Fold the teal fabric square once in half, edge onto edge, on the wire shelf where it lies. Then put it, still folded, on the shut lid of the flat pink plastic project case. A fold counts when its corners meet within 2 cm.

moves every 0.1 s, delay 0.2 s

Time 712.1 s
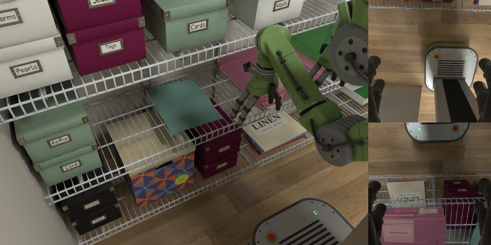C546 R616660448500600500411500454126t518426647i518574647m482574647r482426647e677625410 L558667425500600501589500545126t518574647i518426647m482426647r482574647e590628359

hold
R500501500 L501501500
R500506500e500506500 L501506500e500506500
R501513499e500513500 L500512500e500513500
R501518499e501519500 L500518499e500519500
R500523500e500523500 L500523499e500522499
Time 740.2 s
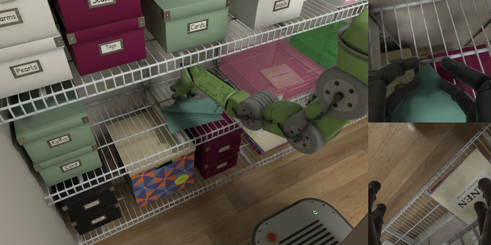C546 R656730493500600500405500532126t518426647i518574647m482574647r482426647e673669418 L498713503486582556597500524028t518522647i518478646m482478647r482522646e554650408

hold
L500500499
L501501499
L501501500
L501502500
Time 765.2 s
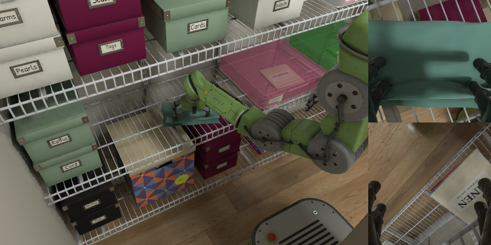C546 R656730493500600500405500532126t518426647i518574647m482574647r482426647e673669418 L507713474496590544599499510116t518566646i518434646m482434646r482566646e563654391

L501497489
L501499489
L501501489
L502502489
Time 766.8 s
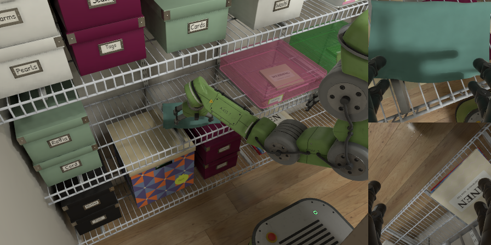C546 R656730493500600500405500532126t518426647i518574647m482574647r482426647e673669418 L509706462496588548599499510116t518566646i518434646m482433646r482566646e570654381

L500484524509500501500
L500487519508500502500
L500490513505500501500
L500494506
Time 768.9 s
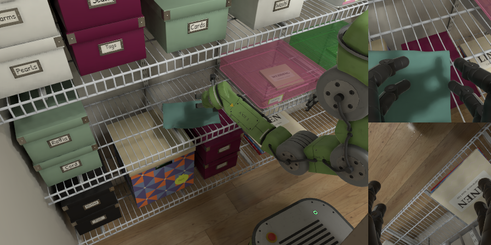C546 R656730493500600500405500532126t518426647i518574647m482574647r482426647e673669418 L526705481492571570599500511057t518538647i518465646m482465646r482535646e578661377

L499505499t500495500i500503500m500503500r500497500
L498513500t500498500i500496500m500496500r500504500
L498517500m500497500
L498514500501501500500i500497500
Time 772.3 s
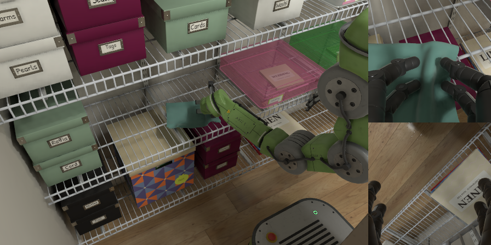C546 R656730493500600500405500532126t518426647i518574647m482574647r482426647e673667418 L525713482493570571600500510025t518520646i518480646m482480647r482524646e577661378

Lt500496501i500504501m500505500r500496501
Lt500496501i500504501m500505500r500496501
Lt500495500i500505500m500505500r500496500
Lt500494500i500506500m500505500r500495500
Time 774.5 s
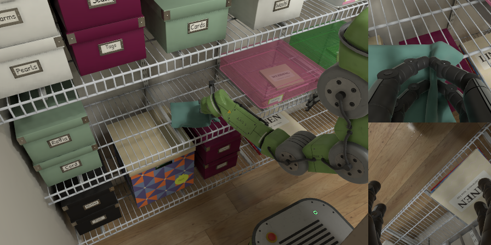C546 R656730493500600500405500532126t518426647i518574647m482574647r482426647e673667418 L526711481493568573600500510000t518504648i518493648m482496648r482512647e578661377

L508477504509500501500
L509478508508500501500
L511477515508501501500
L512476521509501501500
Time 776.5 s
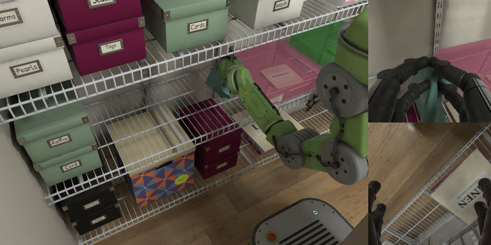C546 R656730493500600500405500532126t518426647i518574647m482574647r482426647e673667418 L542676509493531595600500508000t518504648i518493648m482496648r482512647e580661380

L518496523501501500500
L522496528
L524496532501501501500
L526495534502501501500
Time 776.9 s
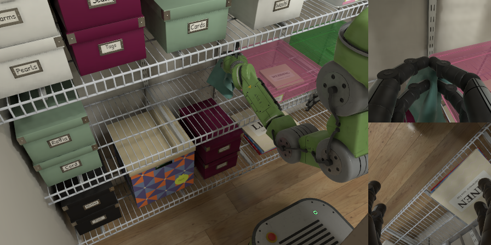C546 R656730493500600500405500532126t518426647i518574647m482574647r482426647e673667418 L548675517493530595600499507000t518504648i518493648m482496648r482512647e579660384

L527495534502501500500
L528495533501501500500
L531497527
L533499520500501500500
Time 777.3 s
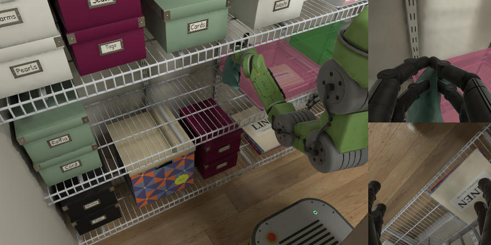C546 R656730493500600500405500532126t518426647i518574647m482574647r482426647e673667418 L560674533494529596600500506000t518504648i518493648m482496648r482512647e579657396

L536502513
L537503508499501500500
L538504505
L537504504499500500500
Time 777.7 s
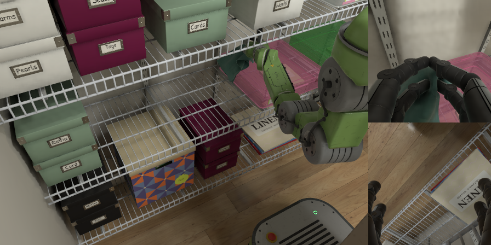C546 R656730493500600500405500532126t518426647i518574647m482574647r482426647e673667418 L575674541495529596600500505000t518504648i518493648m482496648r482512647e583653404

L535505504498500500500
L533506504497500500500
L530508504496500500500
L527510504495500499500
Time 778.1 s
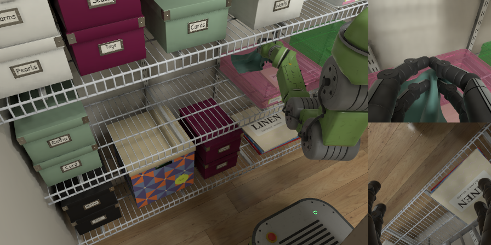C546 R657730493500600500405500532126t518426647i518574647m482574647r482426647e673667418 L590677543495532595600500505000t518504648i518493648m482496648r482512647e588653406

L526510504495500499500
L526511503494501500500
L526511503494501500500
L525511503494500499500
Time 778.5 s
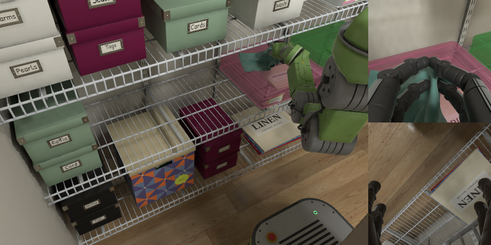C546 R657730493500600500405500532126t518426647i518574647m482574647r482426647e673667418 L603682545495538592600500505000t518504648i518493648m482496648r482512647e593652411

L523511503494500499500
L521510503495500500500
L518509502495500500500
L516507502496500499500
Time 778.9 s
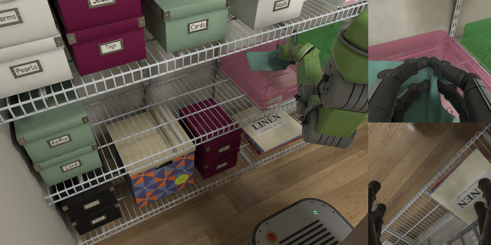C546 R657730493500600500405500532126t518426647i518574647m482574647r482426647e673667418 L613687547496546588600500505000t518504648i518493648m482496648r482512647e598649416

L513507502496500499500
L512506501496500500500
L507503500
hold
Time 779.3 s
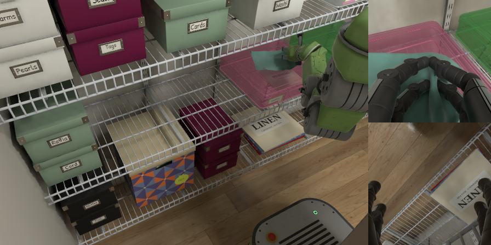C546 R657730493500600500405500532126t518426647i518574647m482574647r482426647e673667418 L619691548496551586600500505000t518504648i518493648m482496648r482512647e601646421

hold
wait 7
L499500499
L499501499
hold
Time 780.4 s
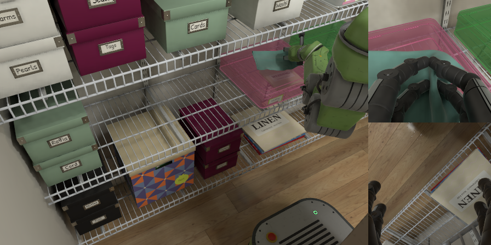C546 R657730493500600500405500532126t518426647i518574647m482574647r482426647e673667418 L621692549496553585600500505000t518504648i518493648m482496648r482512647e603645422

L500501498t500496497i500507496m500506496r500494497
Lt500513500i500490499m500488500r500509500
L500501499t500531501i500469500m500467501r500527501
Lt500534500i500461499m500459500r500534500
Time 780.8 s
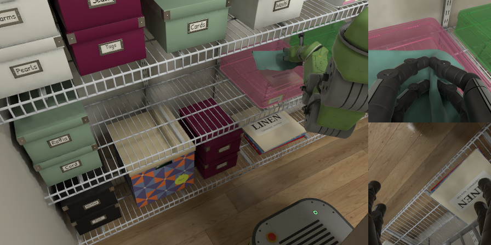C546 R657730493500600500405500532126t518426647i518574647m482574647r482426647e673667418 L621693549496553585600500505000t518505648i518493648m482495648r482512647e603645422

L499500499t500528498i500470499
Lt500515498
L500500499
L500500499
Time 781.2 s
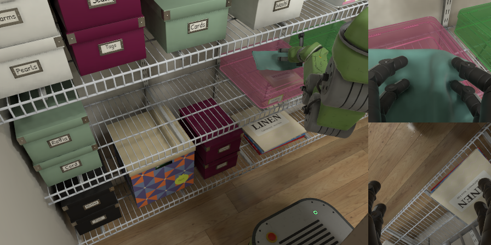C546 R657730493500600500405500532126t518426647i518574647m482574647r482426647e673667418 L621693549496553585600500505065t518540647i518459647m482459648r482542647e603645423

hold
hold
L500492498502500500500t500505500i500495500m500495500r500506500
L499484498504501500500t500510500i500490500m500489500r500513500
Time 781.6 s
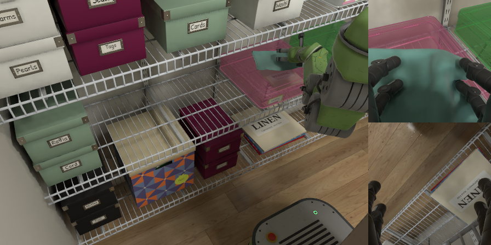C546 R657730493500600500405500532126t518426647i518574647m482574647r482426647e673667418 L621694549496553585600500505077t518547646i518453647m482453647r482547647e603645423

L497478496506501500500t500515500i500485500m500485500r500516500
L495476494506500500500t500515500i500483500m500483500r500516500
L492474492506500500500t500518500i500482500m500483500r500516500
L489473491507500500500t500511500i500488499
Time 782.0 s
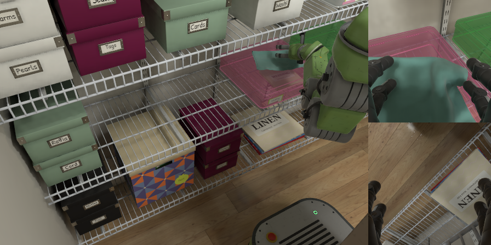C546 R657730493500600500405500532126t518426647i518574647m482574647r482426647e673667418 L620687548496548588600500504103t518560647i518441647m482440647r482561647e602647420

L486472488507499501500
L485472487506499501500t500501500m500499500
L486475488505500500500
L488480490505500500500
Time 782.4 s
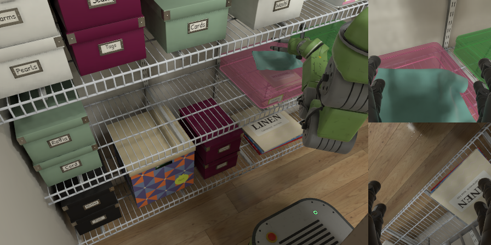C546 R657730493500600500405500532126t518426647i518574647m482574647r482426647e673667418 L615675544496539592600500505126t518574647i518426646m482426647r482574647e599650412

L491484492504500500500
L494488494503500500500
L496493496
hold
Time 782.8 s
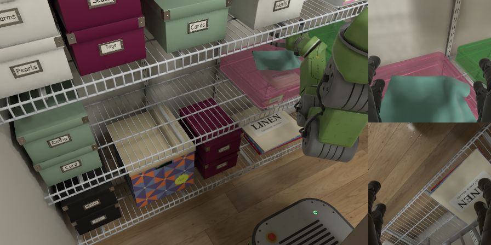C546 R657730493500600500405500532126t518426647i518574647m482574647r482426647e673667418 L611667540496534594600500504126t518574647i518426646m482426647r482574647e596652406

hold
hold
L502502491501502500500
L503506482502505500500
L504510474503507500500
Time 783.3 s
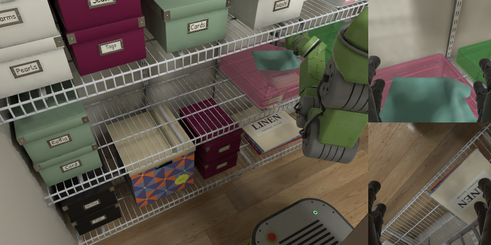C546 R657730493500600500405500532126t518426647i518574647m482574647r482426647e673667418 L610666539496533594600500504126t518574647i518426646m482426647r482574647e595652405

L504511469504508499500
L505514464505510499500
L507516461506511500500
L507517460505511500500
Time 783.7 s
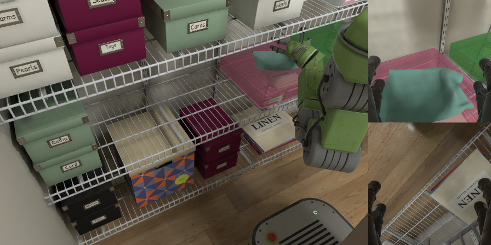C546 R657730493500600500405500532126t518426647i518574647m482574647r482426647e673667418 L612670529505529595600499495126t518574647i518426646m482426647r482574647e592656394

L506515462505511499500
L505513467505510499500
L504511473504508499500
L504508479503506500500
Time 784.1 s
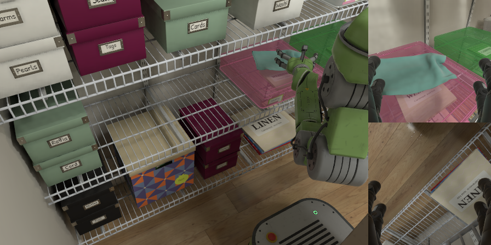C546 R657730493500600500405500532126t518426647i518574647m482574647r482426647e673667418 L616676512521522595598500478126t518574647i518426646m482426647r482574647e588661377

L503506485502504500500
L502503492
L501500497501501500500
hold
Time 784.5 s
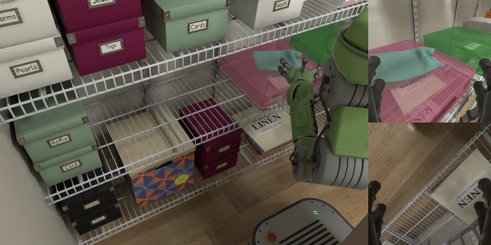C546 R656730493500600500405500532126t518426647i518574647m482574647r482426647e673667418 L617680503530518594595500470126t518574647i518426646m482426647r482574647e586665368

hold
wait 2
L501500499
hold
hold
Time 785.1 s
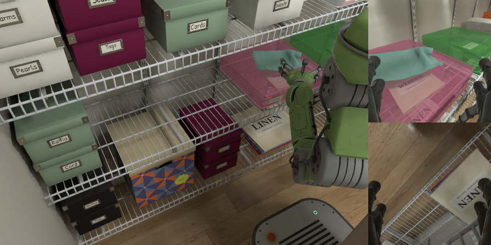C546 R656730493500600500405500532126t518426647i518574647m482574647r482426647e673667418 L617680503531517594595501469126t518574647i518426646m482426647r482574647e586665368

hold
hold
hold
hold
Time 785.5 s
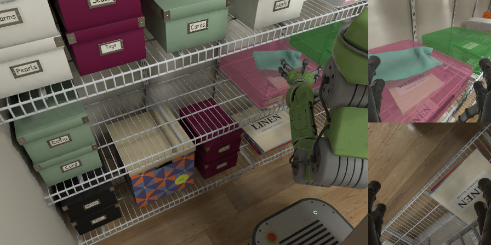C546 R656730493500600500405500532126t518426647i518574647m482574647r482426647e673667418 L618680503531517594595500469126t518574647i518426646m482426647r482574647e586665368

hold
hold
hold
hold
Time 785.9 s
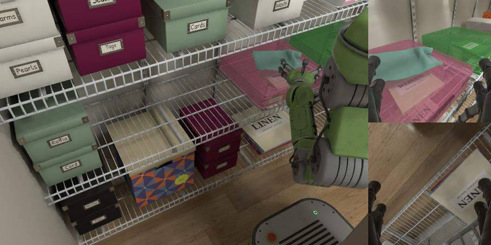C546 R656730493500600500405500532126t518426647i518574647m482574647r482426647e673667418 L618680503531517594595501469126t518574647i518426646m482426647r482574647e586665368

done
